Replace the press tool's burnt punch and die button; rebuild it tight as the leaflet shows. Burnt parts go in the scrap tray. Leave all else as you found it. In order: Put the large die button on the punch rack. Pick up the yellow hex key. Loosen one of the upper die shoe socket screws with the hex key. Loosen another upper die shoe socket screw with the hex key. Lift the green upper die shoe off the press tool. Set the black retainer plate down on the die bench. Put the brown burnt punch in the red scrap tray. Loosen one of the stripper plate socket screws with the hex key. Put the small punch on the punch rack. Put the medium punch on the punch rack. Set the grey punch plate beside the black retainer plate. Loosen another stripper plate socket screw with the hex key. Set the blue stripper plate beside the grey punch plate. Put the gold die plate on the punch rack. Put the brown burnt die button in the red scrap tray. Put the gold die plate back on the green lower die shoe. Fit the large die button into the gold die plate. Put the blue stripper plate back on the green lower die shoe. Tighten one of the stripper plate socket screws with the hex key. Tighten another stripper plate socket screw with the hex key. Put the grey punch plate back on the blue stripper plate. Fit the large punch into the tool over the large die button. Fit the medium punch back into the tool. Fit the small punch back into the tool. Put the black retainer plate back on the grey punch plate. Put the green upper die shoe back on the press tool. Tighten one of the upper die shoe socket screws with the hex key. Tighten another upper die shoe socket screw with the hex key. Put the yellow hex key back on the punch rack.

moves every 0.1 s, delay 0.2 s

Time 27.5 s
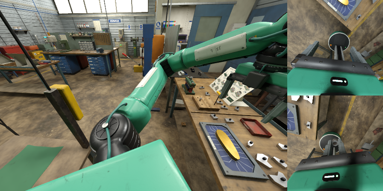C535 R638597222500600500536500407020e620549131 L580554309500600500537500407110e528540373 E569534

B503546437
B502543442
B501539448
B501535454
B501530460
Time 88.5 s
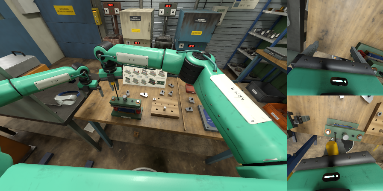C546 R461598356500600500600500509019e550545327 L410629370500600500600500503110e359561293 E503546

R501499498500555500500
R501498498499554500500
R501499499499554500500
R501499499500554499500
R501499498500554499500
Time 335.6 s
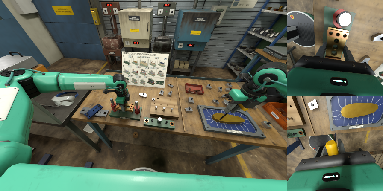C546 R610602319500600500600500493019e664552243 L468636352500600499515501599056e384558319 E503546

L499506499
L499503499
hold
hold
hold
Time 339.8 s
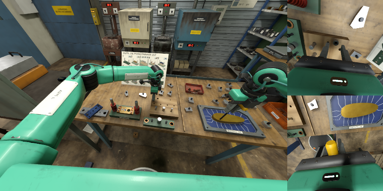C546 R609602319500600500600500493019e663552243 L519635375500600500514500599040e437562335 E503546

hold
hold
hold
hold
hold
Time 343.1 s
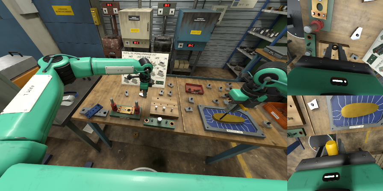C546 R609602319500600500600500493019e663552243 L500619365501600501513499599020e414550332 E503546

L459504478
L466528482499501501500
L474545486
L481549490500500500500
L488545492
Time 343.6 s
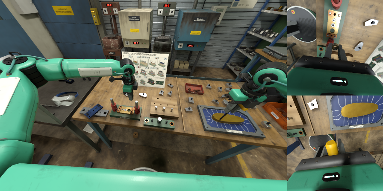C546 R610602319500600501600500493019e664552243 L479618354500600500514500599020e393550324 E503546

L493535495e498517499
L496520497e500509500
Le502501501
hold
hold
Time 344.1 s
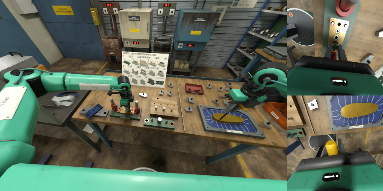C546 R610602319500600500600500493019e664552243 L473638351500600500514500599020e389560322 E503546

hold
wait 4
L500504499
L501508499500501499500
L501509499
L500507500
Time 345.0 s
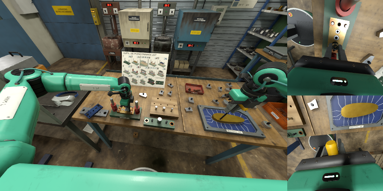C546 R610602319500600500600500493019e664552243 L474640351500600500514500599020e389560322 E503546

L499505499
L499505499
L499506499
hold
hold
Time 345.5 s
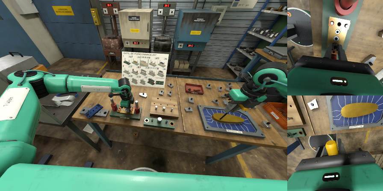C546 R610602319500600501600500493019e664552243 L474642351501600500515500599020e390562322 E503546

hold
L500499499500500499515
L500499499500500499507
hold
hold
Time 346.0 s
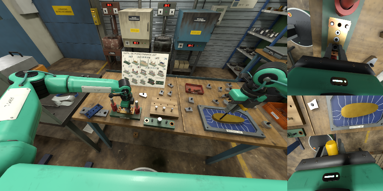C546 R610602319500600500600500493019e664552243 L474643351500600499515500599029e390562322 E503546

hold
hold
L499494499
L497485499500499500504
L491469499501496500500
L483456499501492500508
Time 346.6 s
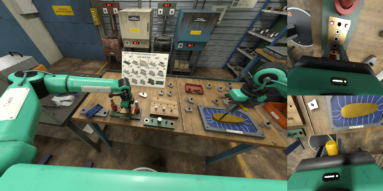C546 R610602319500600500600500493019e664552243 L474642351501600499515500599027e390562322 E503546

L474452500500488500500
L468454500499485500508
L463459499499482500500e474479478
L459465500500479501512
L453479499500476501500
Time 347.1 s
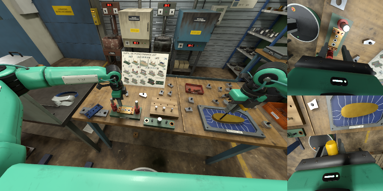C546 R610602319500600500600500493019e664552243 L462620351501600500495500600046e379552315 E503546

L448495499500474500511
L447511500500474500500
L450522500499476500500
L452529500499476500500
L454532500500477501500e482510475
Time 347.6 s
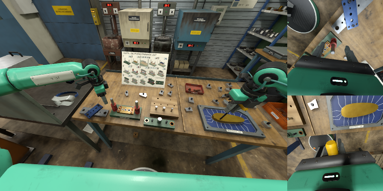C546 R610602319500600500600500493019e664552243 L437616351501600500451500587069e363550299 E503546

Re500500502 L455533499500477501500
L458531499500479500500
L468531499500484500500
L479530498500490501500
L491517500501495501500
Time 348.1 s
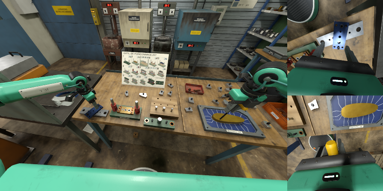C546 R610602319500600500600500493019e664552243 L413633351501600499420501560069e353555285 E503546

hold
hold
hold
hold
L499499499
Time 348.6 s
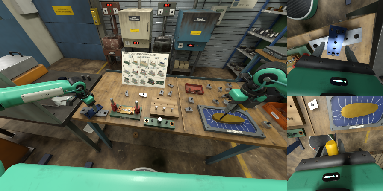C546 R610602319500600500600500493019e664552243 L410639351500600500417500555069e352558283 E503546

hold
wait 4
L501500499
hold
hold
L500499499
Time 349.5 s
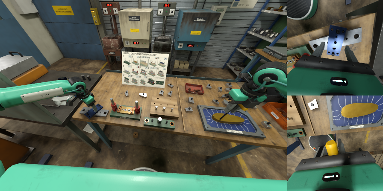C546 R610602319500600500600500493019e664552243 L410639351500600500417500555069e352558283 E503546

hold
L500501499
L499511499
L499521498499500499500
L499518498
L499510499
L500503499
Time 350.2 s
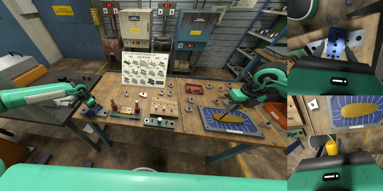C546 R610602319500600500600500493019e664552243 L410645350501600499417501555069e352559284 E503546

hold
hold
L500499499501500500460
L500499499500500500460
L499499499500500500460
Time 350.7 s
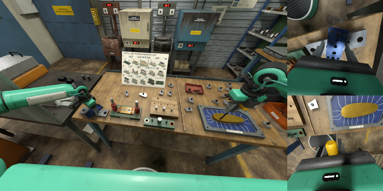C546 R610602319500600500600500493019e664552243 L409647350501600499417501555069e353560284 E503546

L500499499500500500490
L500498499500500500490
L500495499500500500490
L500489499
L500480499
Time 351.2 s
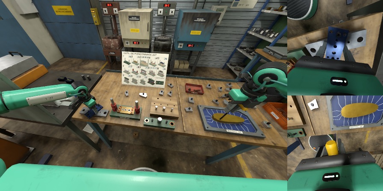C546 R610602319500600500600500493019e664552243 L410647350501600499417501555056e353560284 E503546

L500476499
L500474499
L500479499
L500488499
hold
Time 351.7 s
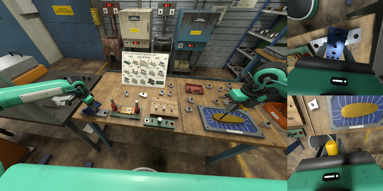C546 R610602319500600500600500493019e664552243 L410637350501600500417501555056e352558282 E503546

hold
hold
L501495499
L509478499500505500500
L518459500500510500500
L526452500500514501500
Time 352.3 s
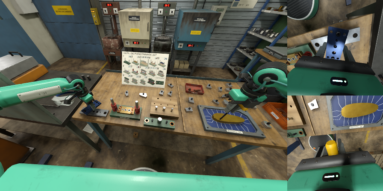C546 R610602319500600500600500493019e664552243 L410635350501600499417501556056e351558282 E503546

L532454499500517500500
L535456499500519500500e513483520
L535457499501520500500e516482522
L539464499501522500500e518483524
L544473499500524500500e523486529
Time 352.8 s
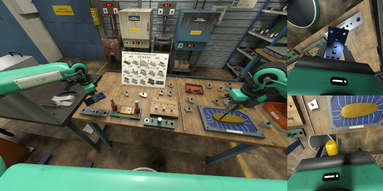C546 R610602319500600500600500493019e664552243 L425612351500600499437501577056e355551288 E503546

L549484499500527500500e528490533
L552493499500529499500e533493535
L553498499500529499500e536496535
L551502499500528500500e536499533
L543516498500524500500e531507528
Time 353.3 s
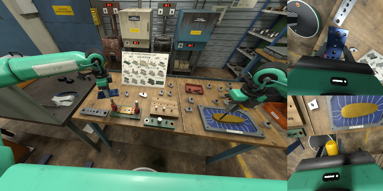C546 R610602319500600500600500493019e664552243 L450603351500600499480501598056e368544304 E503546

L532532498500518499500e524513521
L517544498500510499500
L506548499501504499500
L500543499
L499534498
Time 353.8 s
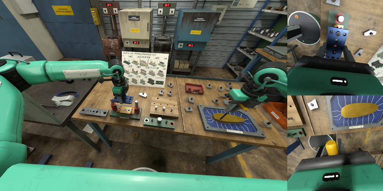C546 R610602319500600500600500493019e663552243 L468618351500600499514501599056e383548317 E503546

L499518498
L499505499500500500500
hold
hold
hold
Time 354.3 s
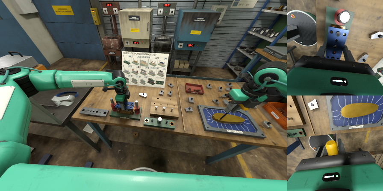C546 R610602319500600500600500493019e664552243 L469630351500600500515500599056e384556318 E503546

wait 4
L499503499
L499507499
L499510498
L499509499
L499509499501500501500
L500509499
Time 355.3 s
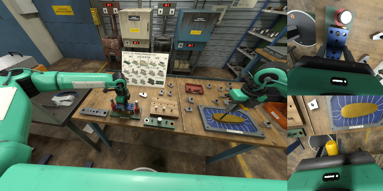C546 R610602319500600500600500493019e664552243 L468634351500600499515501599056e384558318 E503546

L500508499
L499506499
L499504499e502501501
L500504498e501500501
L499502498e502502501
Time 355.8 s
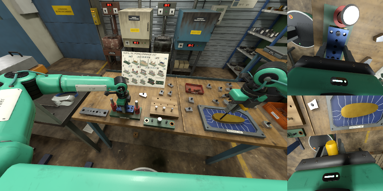C546 R610602319500600500600500493019e664552243 L468639351499600500515500599056e385561319 E503546

Le502502501
hold
hold
L500501499500500500515
L500501499500500500512
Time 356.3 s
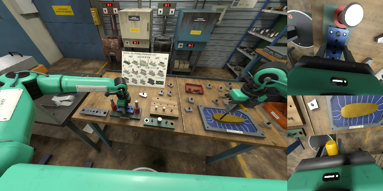C546 R610602319500600500600500493019e664552243 L468641351499600500514500599056e385561319 E503546

hold
L499499499
hold
hold
hold
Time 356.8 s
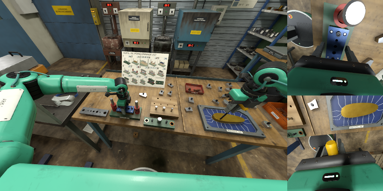C546 R610602319500600500600500493019e663552243 L469641351499600500514500599071e385561319 E503546

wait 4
L498500499
hold
hold
L499499499
hold
R496497499 L499498499
R481489503500498500500 L499493499
R464482508500496500500 L498486499
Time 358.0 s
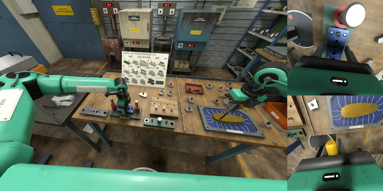C546 R610602319500600500600500493019e664552243 L468641351499600500514500599068e385561319 E503546

R451484511500494500500e488476544 L492471501500504500500
R445491512500493500500 L486458503500508500500
R443495512500494500500 L481452505500512499500
R444497512500494500500 L476455505500515499500
R444496513500494501500e471481551 L470462507500520500500e481482485
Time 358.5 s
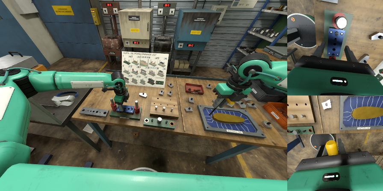C546 R591596323501600500600499501019e659544260 L466630352499600500520500598068e382556317 E503546

R444496513500493501500e468483550 L464470509500524501500
R444496513501493501500e464484548 L457483511500528500500
R444496513501494501500e461487546 L452495513500531500500
R443495513500494501500e458489544 L450504513500532500500
R444496512500494500500e455491542 L451510512500532500500
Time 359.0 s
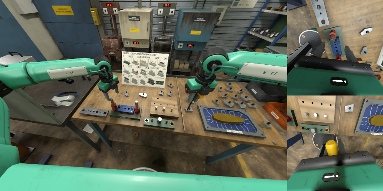C546 R562595331501600500599499513019e643534287 L449612356500600500556500583068e371548307 E503546

R445497512500493500500e453493539 L452514512500532500500
R445496513500493501500e453495535 L454514512500531500500
R445496513500494501500e451496532 L454515512501531500500
R446496512501494501500e450497528 L456516512501530500500
R446496512501493501500e449499525 L467519509501523501500
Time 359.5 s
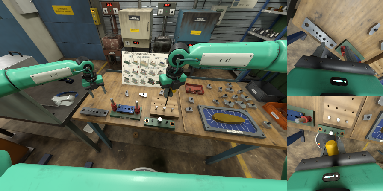C546 R532593338501600500597499525019e619529308 L423618363501600499592500538068e361552295 E503546

R446496513501493501500e448501522 L481521505500514501500
R447497513500494500500e446502519 L493513502500507501500
R447498513500494500500e446504516
R447501512501494501500e446505513
R448506511501494501500 L501499498
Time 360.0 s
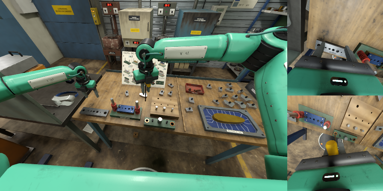C546 R502592346501600500593499536019e591528321 L408627367500600499600500503068e358556291 E503546

R451516511501494501500 L501499498
R453524512501494501500
R455529512500494501500
R457529511500495501500
R467530508501497500500
